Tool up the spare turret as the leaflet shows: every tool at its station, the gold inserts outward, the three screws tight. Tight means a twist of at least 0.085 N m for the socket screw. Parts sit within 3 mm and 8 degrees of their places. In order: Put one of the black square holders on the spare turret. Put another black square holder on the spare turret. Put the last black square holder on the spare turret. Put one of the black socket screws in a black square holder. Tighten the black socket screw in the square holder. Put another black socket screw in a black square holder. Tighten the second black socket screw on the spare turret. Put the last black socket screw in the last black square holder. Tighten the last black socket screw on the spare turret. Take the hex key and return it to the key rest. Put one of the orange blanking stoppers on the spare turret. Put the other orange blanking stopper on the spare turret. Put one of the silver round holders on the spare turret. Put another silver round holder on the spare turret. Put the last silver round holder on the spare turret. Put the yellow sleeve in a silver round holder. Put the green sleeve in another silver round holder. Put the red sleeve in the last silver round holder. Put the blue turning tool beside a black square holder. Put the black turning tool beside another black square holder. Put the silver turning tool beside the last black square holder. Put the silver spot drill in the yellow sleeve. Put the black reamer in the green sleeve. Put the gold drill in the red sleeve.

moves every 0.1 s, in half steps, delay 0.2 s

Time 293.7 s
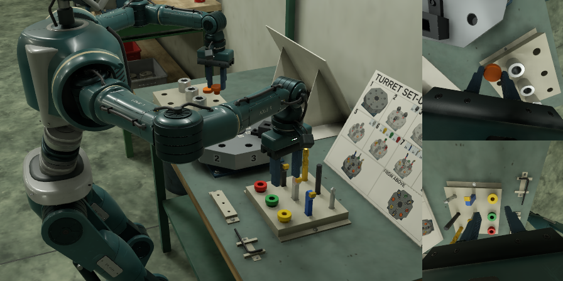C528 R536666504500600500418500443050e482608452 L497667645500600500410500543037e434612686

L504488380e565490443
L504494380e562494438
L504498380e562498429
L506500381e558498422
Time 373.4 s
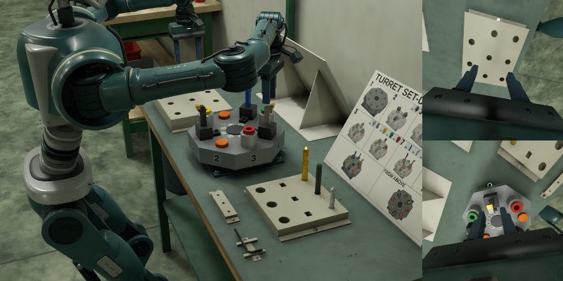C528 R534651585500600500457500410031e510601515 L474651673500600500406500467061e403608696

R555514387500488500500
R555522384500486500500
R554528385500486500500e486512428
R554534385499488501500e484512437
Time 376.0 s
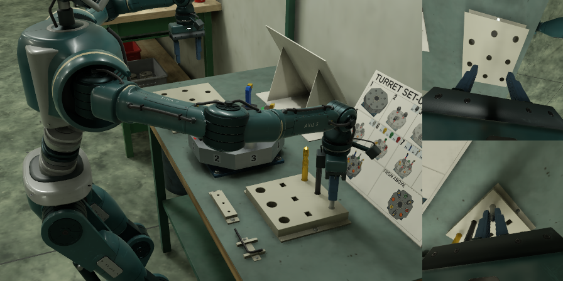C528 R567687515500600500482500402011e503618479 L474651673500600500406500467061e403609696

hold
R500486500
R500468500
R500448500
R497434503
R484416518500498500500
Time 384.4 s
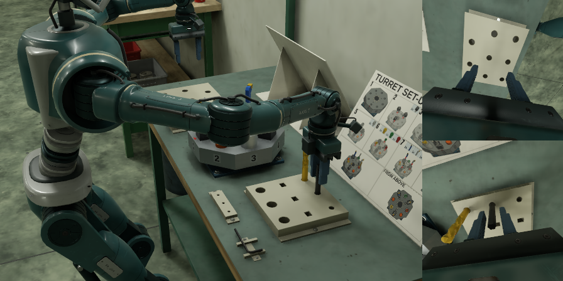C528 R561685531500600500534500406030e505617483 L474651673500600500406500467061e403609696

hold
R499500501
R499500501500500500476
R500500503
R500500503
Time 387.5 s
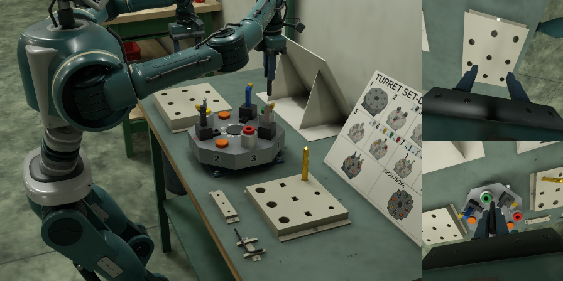C528 R535643603500600499534499406013e505598535 L474651673500600500406500467061e403609696

R499518501e501508499
hold
hold
hold
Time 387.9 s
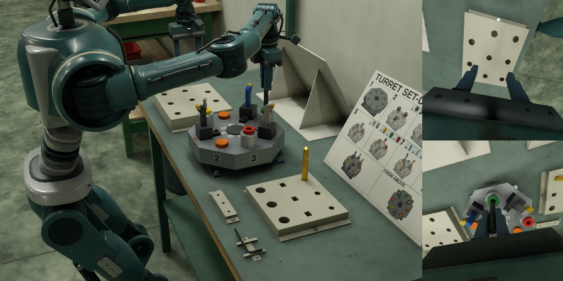C528 R534652607500600500534500406013e505602538 L474651673500600500406500467061e403609696

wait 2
R501508499
R503516497
R501524499
R501528499
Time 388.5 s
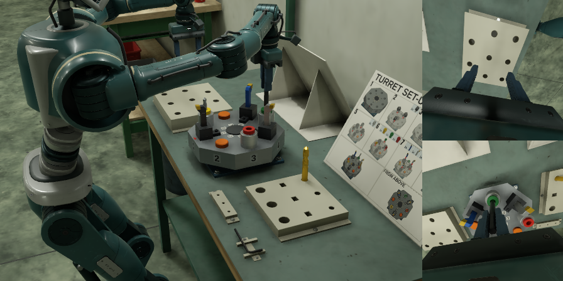C528 R534653607500600500534500406013e505603538 L474651673500600500406500467061e403609696

R500538500
R500542500
R500538500
R500528500
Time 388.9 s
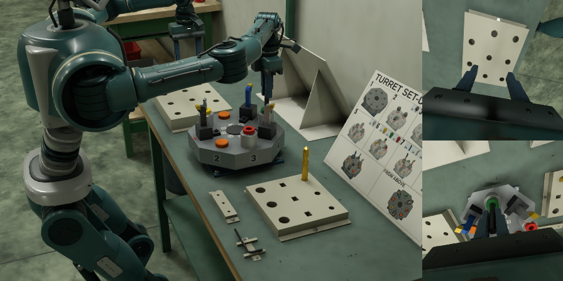C528 R535659607500600500534500406013e506606537 L474651673500600500406500467061e403609696

R500514500
hold
hold
R500502500500500500514
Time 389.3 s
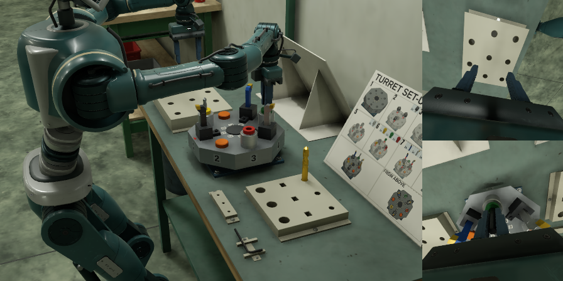C528 R535665607500600500534500406013e506609537 L474651673500600500406500467061e403609696

hold
hold
hold
hold
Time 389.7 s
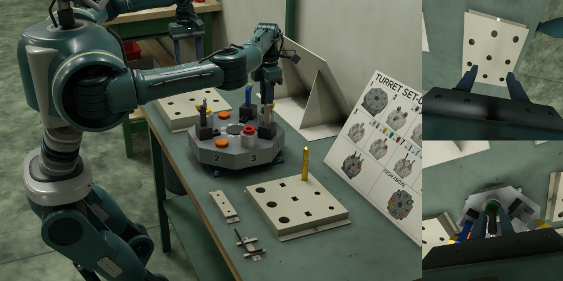C528 R535666607500600500534500406027e506610537 L474651673500600500406500467061e403609696

hold
R500486500
R501470499
R501450499
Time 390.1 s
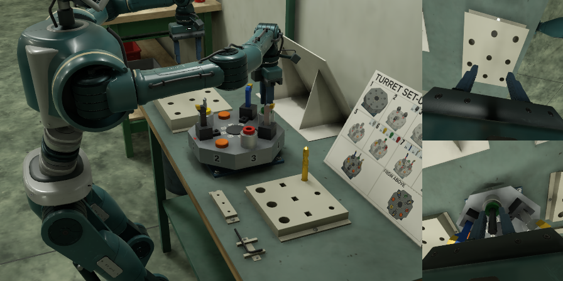C528 R534666607500600500534500406027e506610537 L474651673500600500406500467061e403609696

R499438499500500500505e497464500
R500430497e494458497
R505434487
R515448458
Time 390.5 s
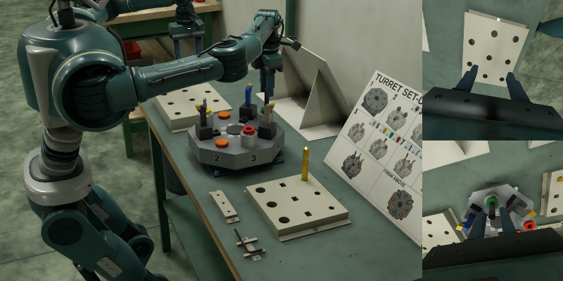C528 R535654606500600500534500406032e506604537 L474651673500600500406500467061e403609696

R527468424
R536490399
R539508388e515502400
R541522384
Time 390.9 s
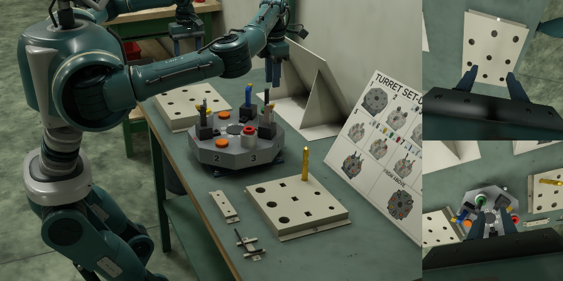C528 R539644595500600500534500406032e507599529 L474651673500600500406500467061e403609696

R539528388
R539536388
R539542391
R536558399e489524428
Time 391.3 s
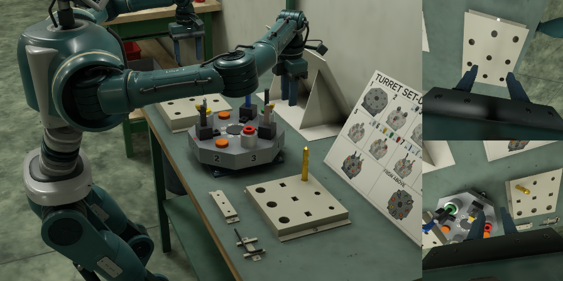C528 R547649570500600500534500406032e509601508 L474651673500600500406500467061e403609696

R530572413e490526443
R518576444
R509574472
R503566492
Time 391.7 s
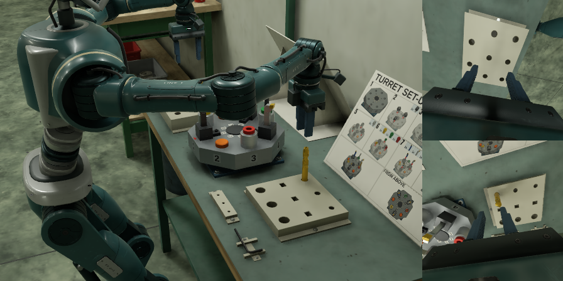C528 R555663550500600500534500406032e508607492 L474651673500600500406500467061e403609696

R500562497
R500562500
R499558501
R499548501
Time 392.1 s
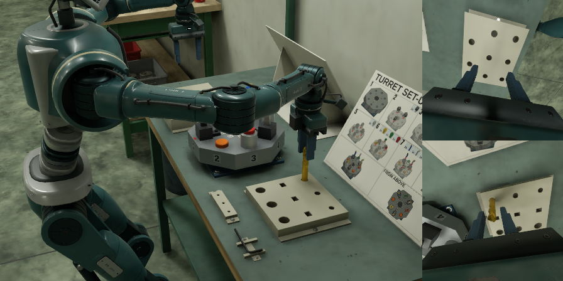C528 R555677548500600500534500406032e507614490 L474651673500600500406500467061e403609696

R501534501e501510507
R500518500e503504506
R500506500e501500501
hold
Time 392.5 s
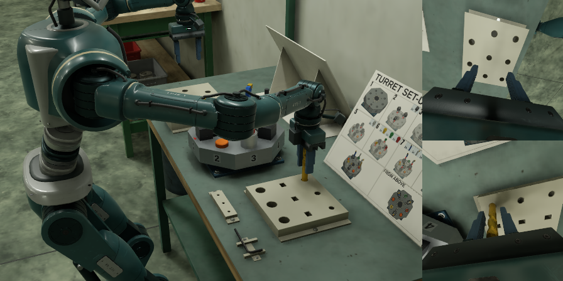C528 R555687548500600500534500406032e507618492 L474651673500600500406500467061e403608696

R500498500
R500498500500502500475
hold
R500498500
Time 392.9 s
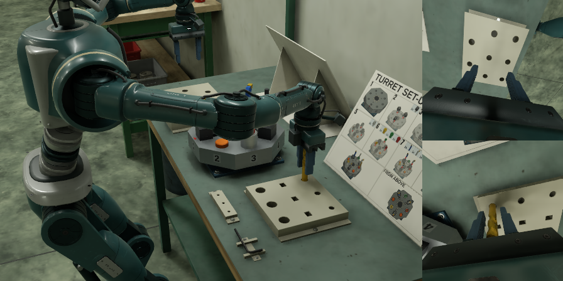C528 R555687548500600500534500406032e507618492 L474651673500600500406500467061e403609696

R500498500
hold
hold
R500498500
hold
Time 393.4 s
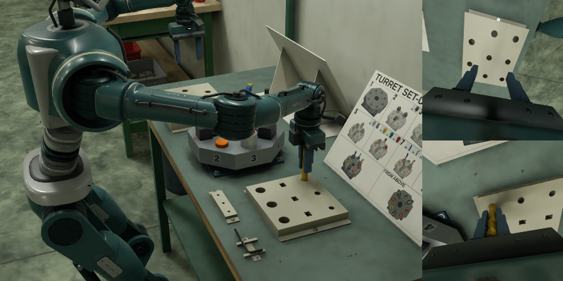C528 R555687548500600500533500406015e507618492 L474651673500600500406500467061e403609696

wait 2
R500486500
R500472500
R500454500
R497440503
R484424512
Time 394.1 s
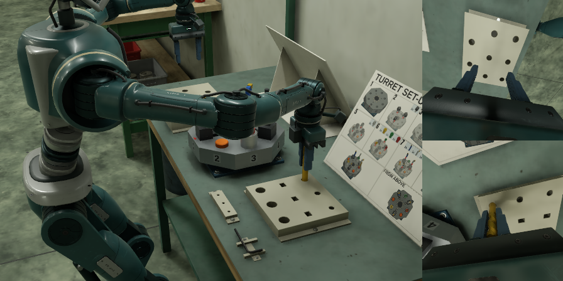C528 R555684548500600500533500406015e507617491 L474651673500600500406500467061e403609696

R467414526e500458500
R450412540
R435420548
R424430556
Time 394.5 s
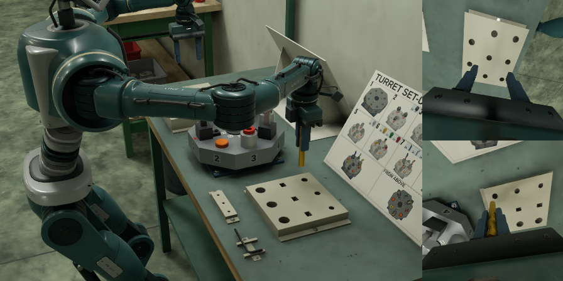C528 R552668551500600500533500406015e507610490 L474651673500600500406500467061e403609696

R418438562
R417448563
R419460563e505472537
R429484554
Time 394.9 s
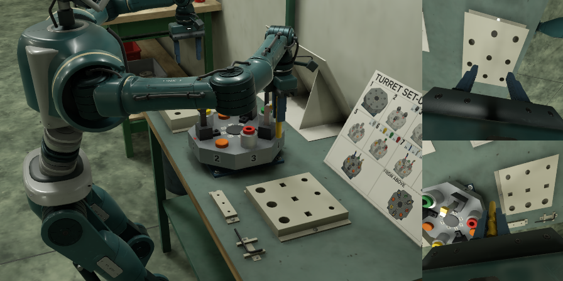C528 R536653562501600500533499406015e507604493 L474651673500600500406500467061e403609696

R445506541
R468520525
R487524510
R497516503
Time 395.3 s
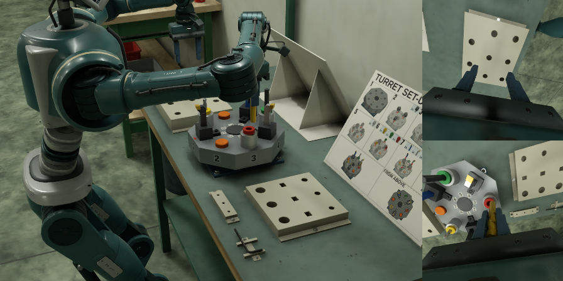C528 R521649573500600499533499406015e508600500 L474651673500600500406500467061e403609696

hold
hold
hold
R499508499
